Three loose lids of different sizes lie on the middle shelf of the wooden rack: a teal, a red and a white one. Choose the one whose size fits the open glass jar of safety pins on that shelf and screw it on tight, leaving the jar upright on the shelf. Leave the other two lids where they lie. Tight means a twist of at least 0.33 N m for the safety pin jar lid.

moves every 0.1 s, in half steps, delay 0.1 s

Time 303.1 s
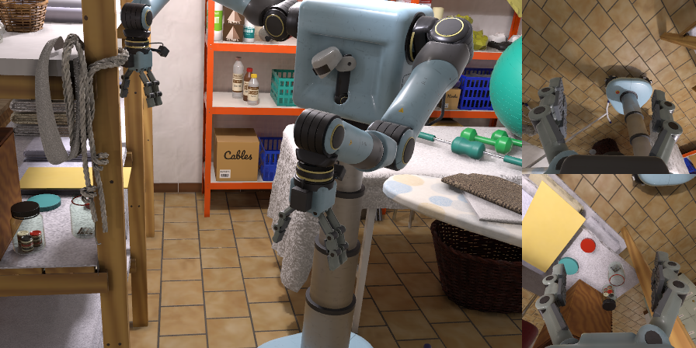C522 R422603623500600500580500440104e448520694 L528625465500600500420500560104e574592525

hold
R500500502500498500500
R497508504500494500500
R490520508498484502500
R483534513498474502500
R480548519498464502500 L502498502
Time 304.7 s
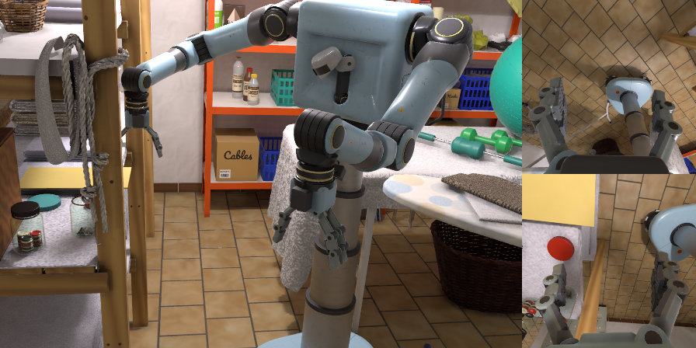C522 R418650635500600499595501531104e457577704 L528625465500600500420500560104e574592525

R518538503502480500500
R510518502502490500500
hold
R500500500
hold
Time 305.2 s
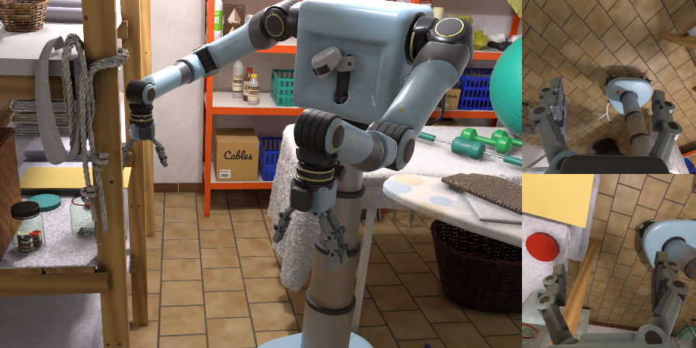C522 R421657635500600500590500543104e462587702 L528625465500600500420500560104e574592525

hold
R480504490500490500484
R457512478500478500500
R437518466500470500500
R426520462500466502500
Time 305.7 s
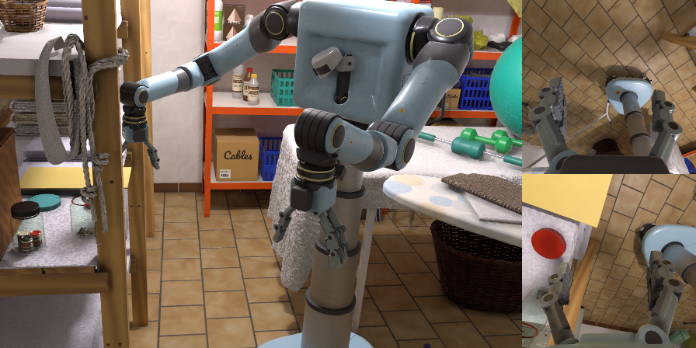C522 R415658633501600500586499552090e463593697 L528625465500600500420500560104e574592525

R422524459500464502500
R424530459500464502500
R430534462500474502500
R437536466502484502500 L500500500
R450530472501490504500
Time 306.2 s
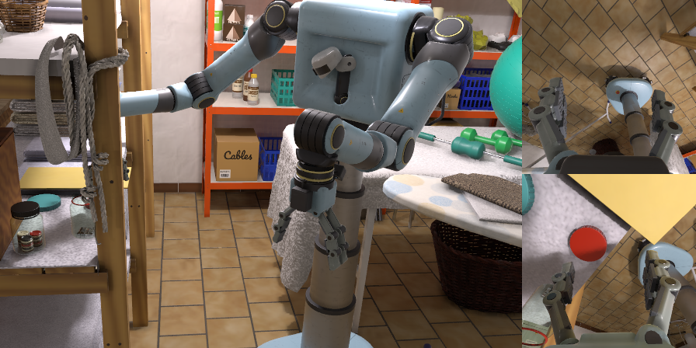C522 R395666623502600500568499573088e460604671 L528625465500600500420500560104e574592525

R463522479499494504500
R480512490
hold
hold
hold
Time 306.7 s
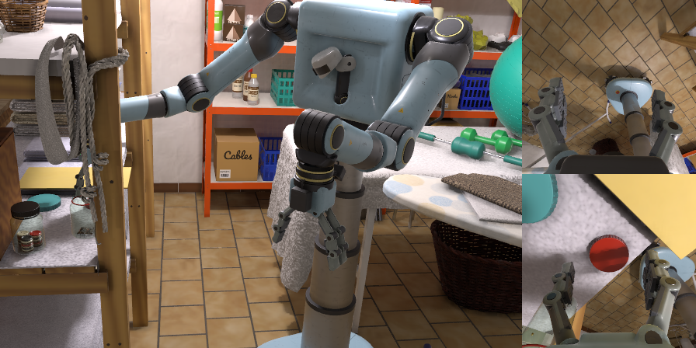C522 R389670619501600500565500576088e457603658 L528625465500600500420500560104e574592525

hold
R502522500500500500492
R502544500
R502548498
R502534498
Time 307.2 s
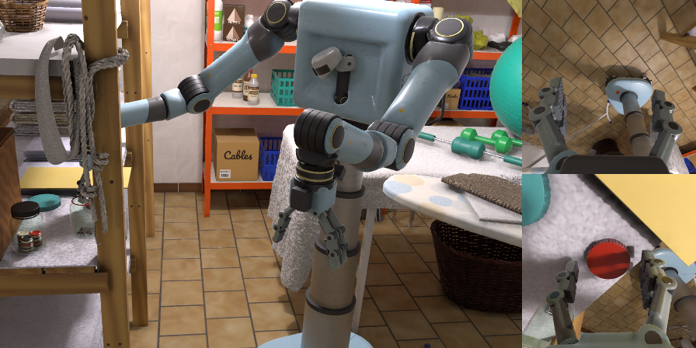C522 R389676619501600500565500576080e458604656 L528625465500600500420500560104e574592525

R502516500
hold
hold
R500500500502500500460
hold
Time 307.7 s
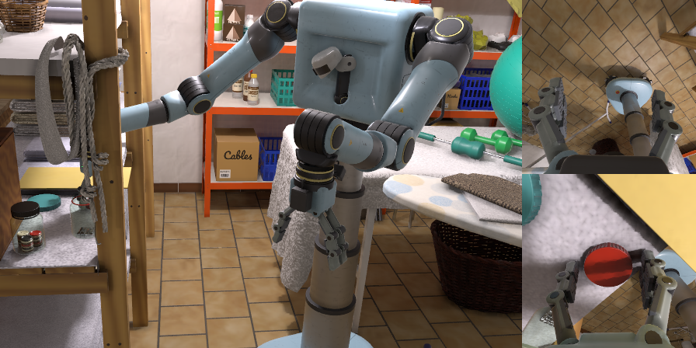C522 R389680619500600500565500576080e458604654 L528625465500600500420500560104e574592525

hold
hold
hold
hold
hold
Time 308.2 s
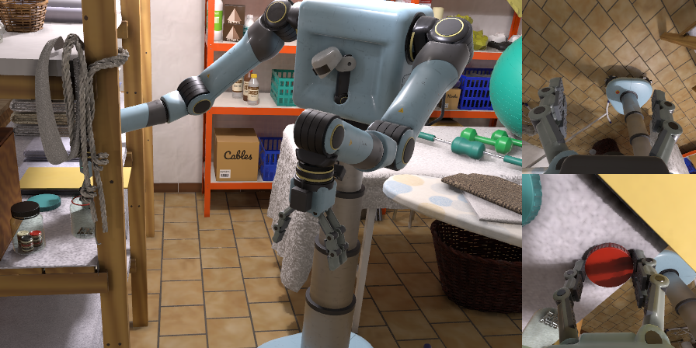C522 R389680619500600501565499576061e458604653 L528625465500600500420500560104e574592525

hold
R502470500498488500500
R502440500498476500500
R503412496500466500500
R505400487500458500500
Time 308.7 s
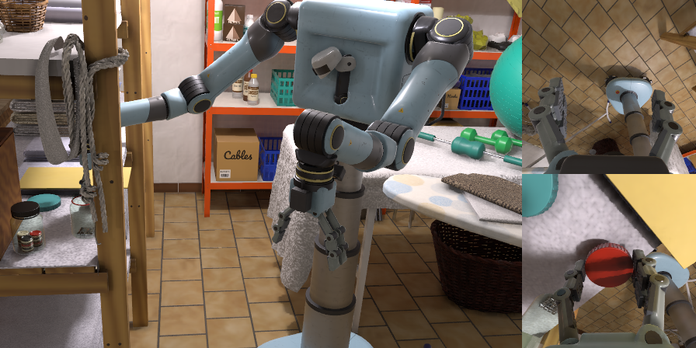C522 R390672619500600500556500583061e458604657 L528625465500600500420500560104e574592525

R504398468500450500500
R504410448500444498500
R506432424500438498500
R510454406500436498500
R512476394500440500500
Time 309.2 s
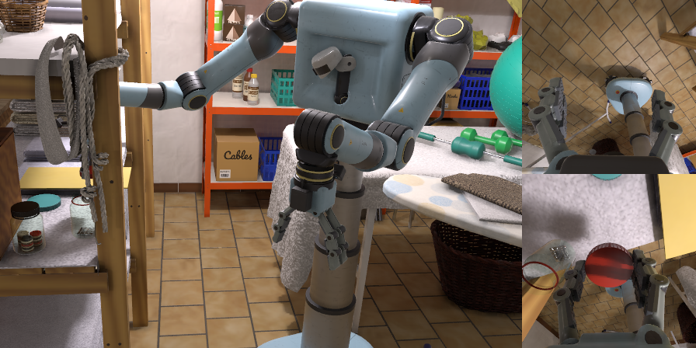C522 R391650606500600500510500600061e455601654 L528625465500600500420500560104e574592525

R513492390500448500500
R513500399500456502500
R510500412500462502500
R506500438500472502500
R504500460500482502500
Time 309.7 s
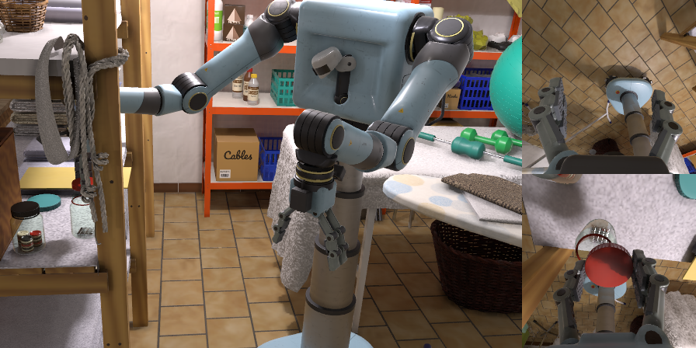C522 R393648580501600500467500595061e457596629 L528625465500600500420500560104e574592525

R501500482
R501500494498498500500
hold
hold
hold
R500502500
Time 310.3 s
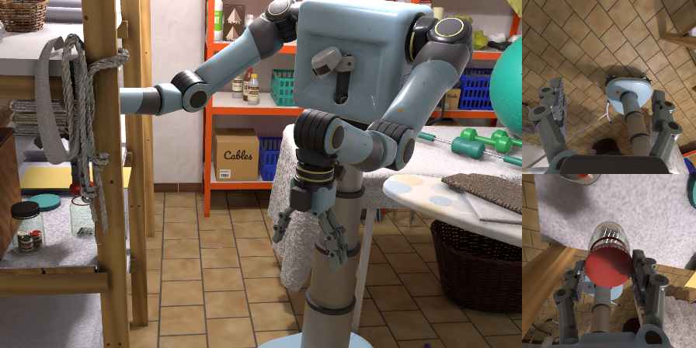C522 R394649576500600500462500593061e457593624 L528625465500600500420500560104e574592525

R500506498
R500508498
R502510500
R502510500
R500510500
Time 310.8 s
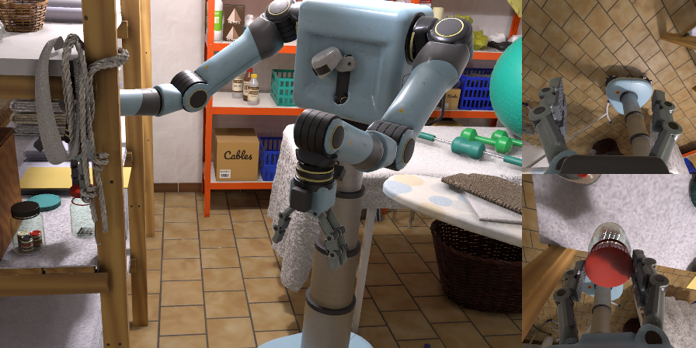C522 R394651576500600500462500593061e457593623 L528625465500600500420500560104e574592525

R500508500
R502508500
R502512500
R500500500500500500500
hold
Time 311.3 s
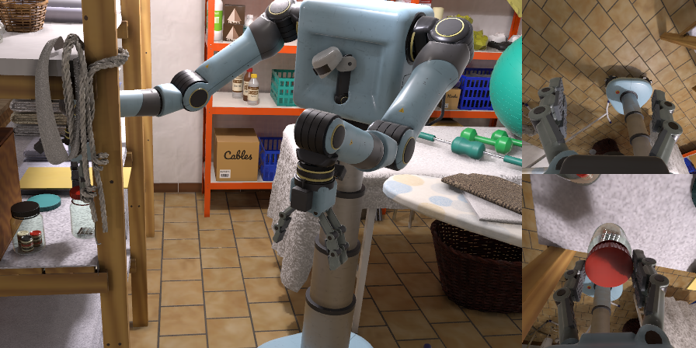C522 R394652576500600500462500593061e458593623 L528625465500600500420500560104e574592525

R500500502
hold
hold
hold
hold
R504500503
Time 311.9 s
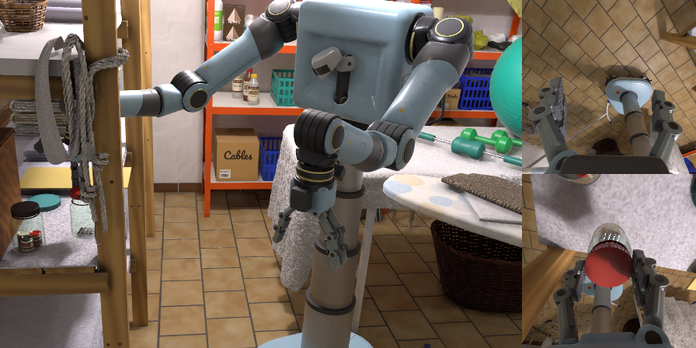C522 R394652576500600500462500593061e458593623 L528625465500600500420500560104e574592525

hold
R504502503
R504506503
R502508500
R500510500
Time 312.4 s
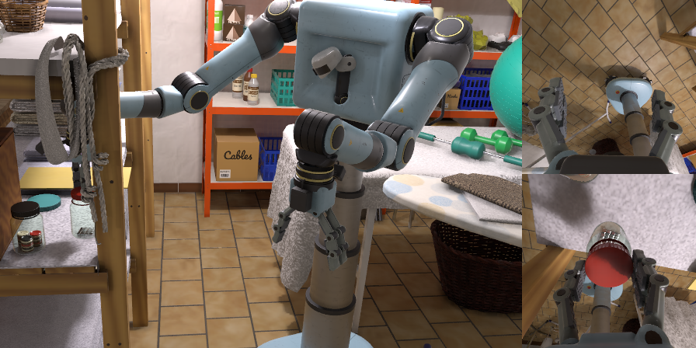C522 R394653576500600500462500593061e458594624 L528625465500600500420500560104e574592525

R500510498
R500510500
R500510500
R500500500500500500500
hold
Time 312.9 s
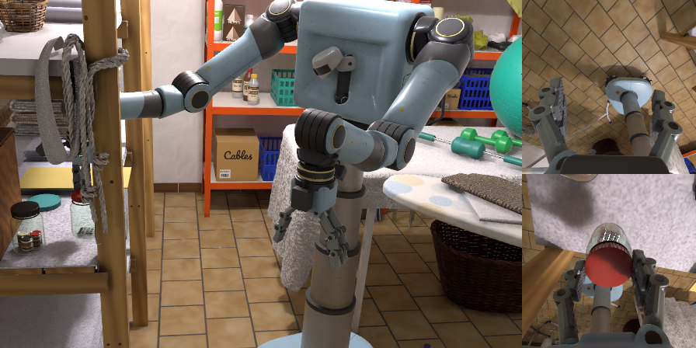C522 R394654576500600500462500593061e458594623 L528625465500600500420500560104e574592525

hold
hold
hold
hold
R500506500
R500512500498504500500
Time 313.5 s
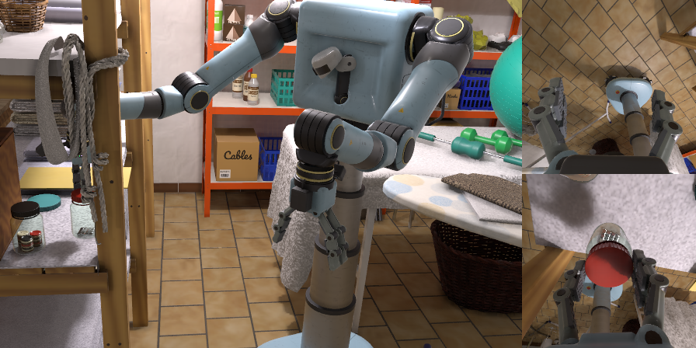C522 R394654576500600501462499593061e458594623 L528625465500600500420500560104e574592525

R500512500498522500500
R500514500500548500500
R500514500500578500500
R500514502498600500500
R500514502498610500500
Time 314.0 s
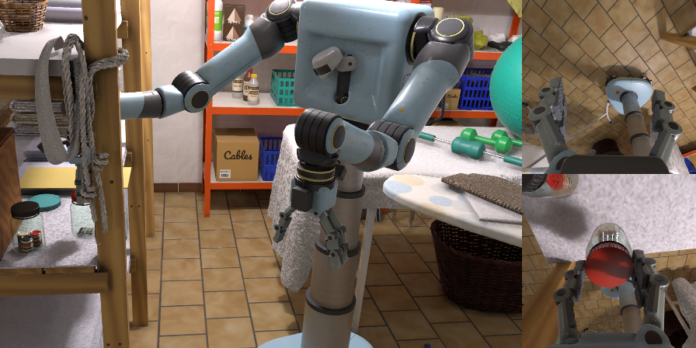C522 R394654576500600500504500600061e458594623 L528625465500600500420500560104e574592525

R500514502500614500500
R500514502500614500500
R500514502500614500500
R500514500500614500500
R500514500500614502500
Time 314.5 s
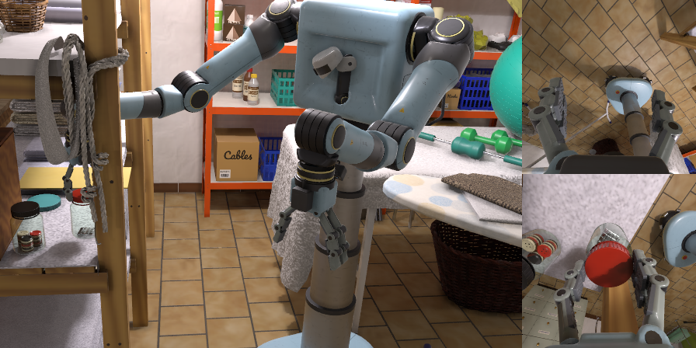C522 R394654576500600500587500549061e458593623 L528625465500600500420500560104e574592525

R500514500500614502500
R500514502500614500500
R500514502500614500500
R500514500500612502500
R500514500500612502500
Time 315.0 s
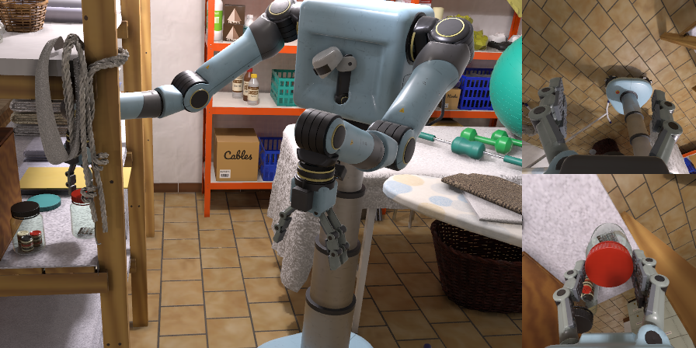C522 R394654576500600500587500450061e458593623 L528625465500600500420500560104e574592525

R500514500500614500500
R500514500500614500500
R500514500500614500500
R500514500500614500500
R500514502500608500500
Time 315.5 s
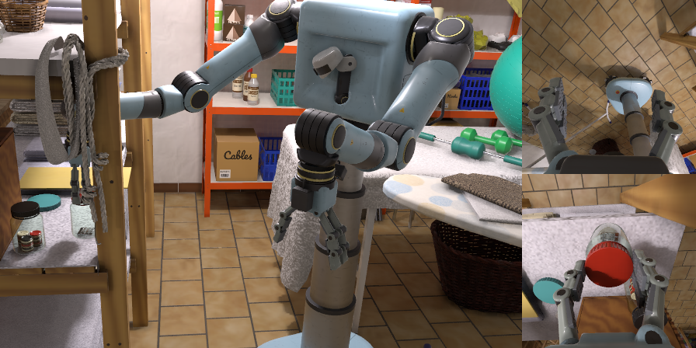C522 R394654576500600500503500400061e458594623 L528625465500600500420500560104e574592525

R500514500500584500500
R500512500500554500500
R500500500500526500500
R500486500500510500500
R500472500
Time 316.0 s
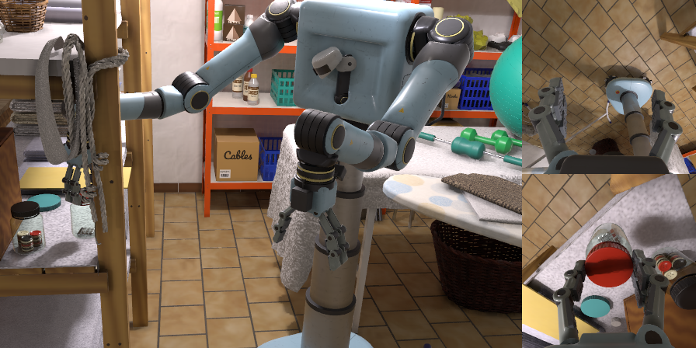C522 R394654576500600500451500413061e458594624 L528625465500600500420500560104e574592525

R502464500
R504474501
R502486500
hold
hold
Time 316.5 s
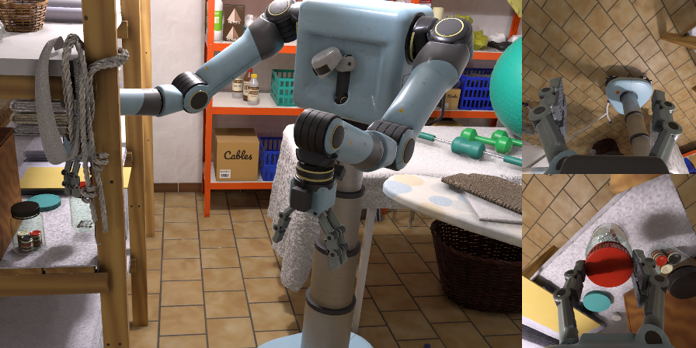C522 R394649576500600500450500413061e458594624 L528625465500600500420500560104e574592525

hold
R516496503500490498500 L497506506501508504500
R532498504498480498500 L491514513502516511500
R545500509498472498500 L484520517501524515500
R555498512500468498500 L480522519501528518500
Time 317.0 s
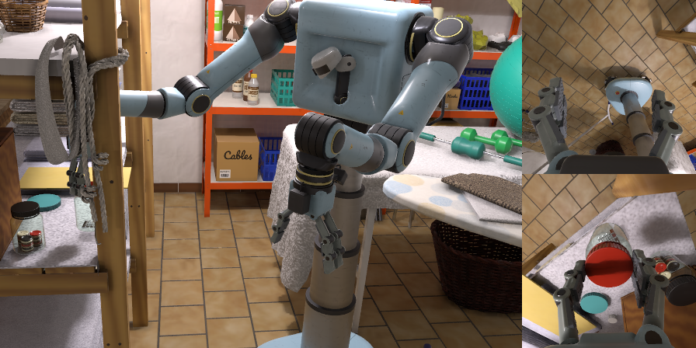C522 R398649577501600499459500409061e459597626 L526627466495600501425496566104e575594526

R561498512500468500500 L476526522500530520500
R563500510500468500500 L475526524500530520500
R568500509500468500500 L475522526500530520500
R568500507500470502500 L476520528500530520500
R567500501498472502500 L476518530498530522500
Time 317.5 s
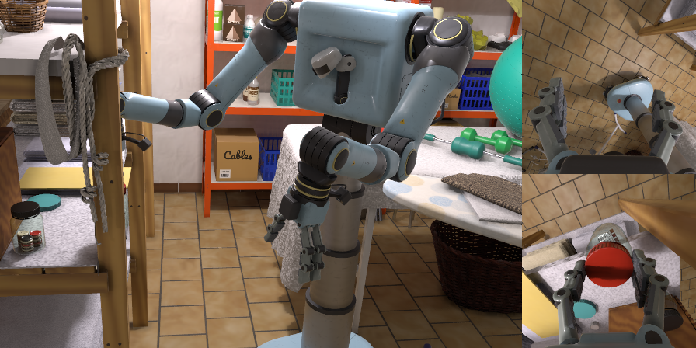C522 R414649579500600499487499401061e467609635 L520634472479598505448484584104e578600530

R568500495498474502500 L478518530498528522500
R566502484498478502500 L476516532500528522500
R562502475498482502500 L474516532499528524500
R558500464498490500500 L474516532497528524500
R555496457496496499500 L474514532497528524500
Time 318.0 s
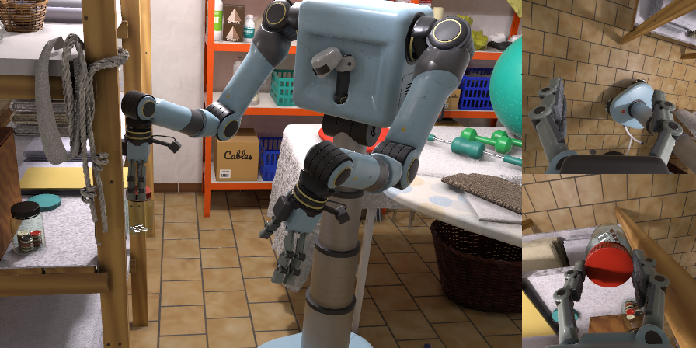C522 R431650575498600497507497400061e479618637 L513638480461592512476478595104e581607535

R548494452496502499500 L471512535497528524500
R542494449498504500500 L473510538499526526500
R539492444498506500500 L473510538499526526500
R538488440498506500500 L473512538499524526500
R536484440500506500500 L470510539499524528500
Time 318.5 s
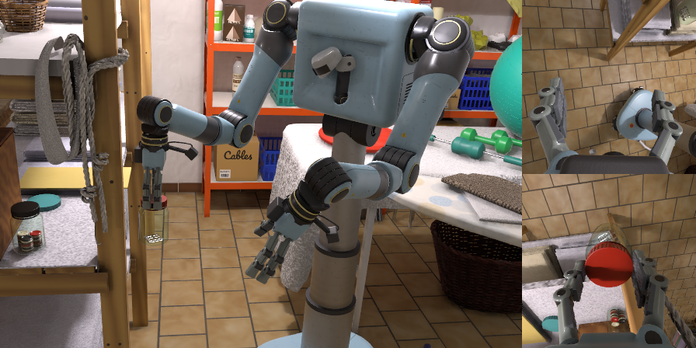C522 R443649562498600495504495400061e489619626 L505642490446581522506478597104e583611539

R532480441502506500500 L468508541501524529500
R531480443 L466510540501522529500
R533480443500504498500 L464510542500520531500
R535476444501504496500 L461508544502518531500
R535472446 L459506545504518531500
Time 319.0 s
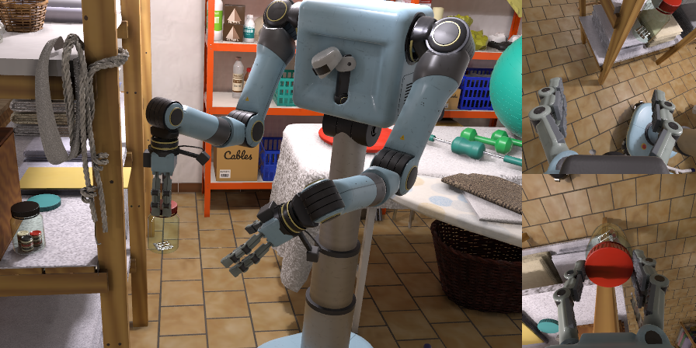C522 R451645546499600497500497400061e496614611 L496645501432565534531483594104e584614543

R532472447501500496500 L459508545504516533500
R532474449501500494500 L459510545503512535500
R529474453501500494500 L457510547503508535500
R528476459499500494500 L455510546506506534500
R523480464499500494500 L458510541506504532500
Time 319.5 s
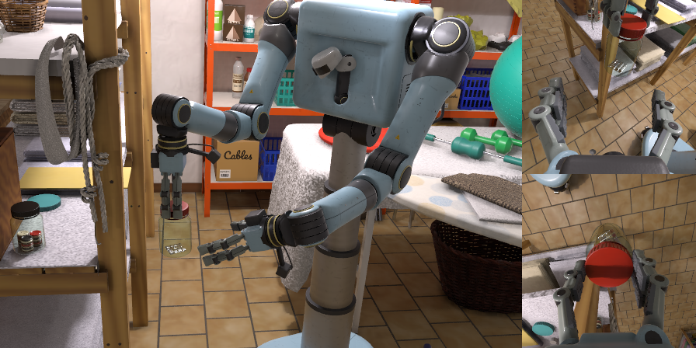C522 R460639532503600498499498400061e499606599 L484647512420541545546493588104e581615547

R518484471499500496500 L465508534505500527500
R514488478499500496500 L475506526502498521500
R511490486 L484504517502498513500
R507494495 L492500509501498506500
hold
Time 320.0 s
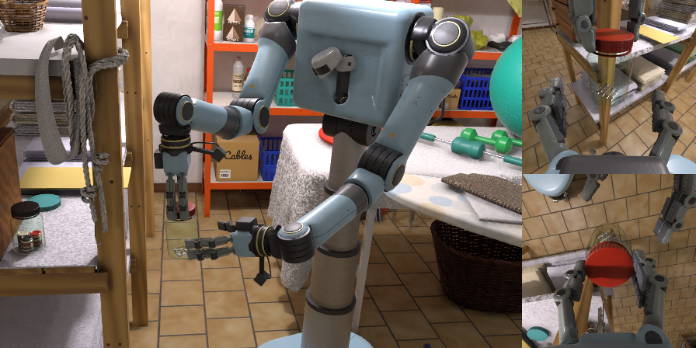C522 R464636526507600498499498400061e499600593 L477649519414523546547499588104e578614549

L500500500500500500500
R500496500
hold
L497500504
L475504516
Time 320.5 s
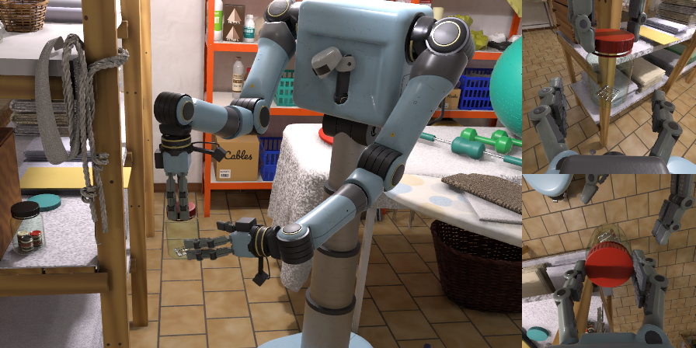C522 R464636526507600498499498400061e499600593 L476649519414523546547499588104e578614549

L452510530
L440514536
L441516532500500500492
L457512522
L473506513
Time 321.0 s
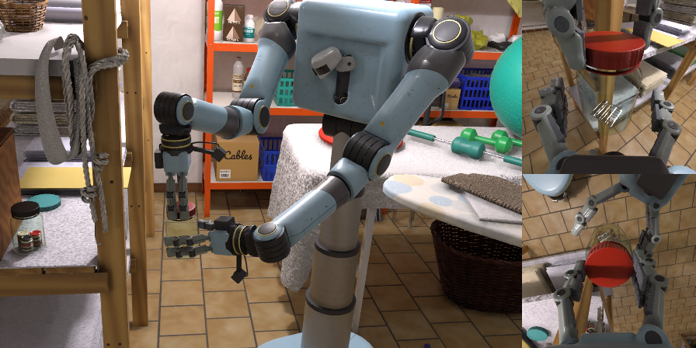C522 R464636526507600498499498400061e499600593 L463653527414522547548499588098e568606547

L489502506
L497500504
hold
L500500500500500500460
L500498500500500500460
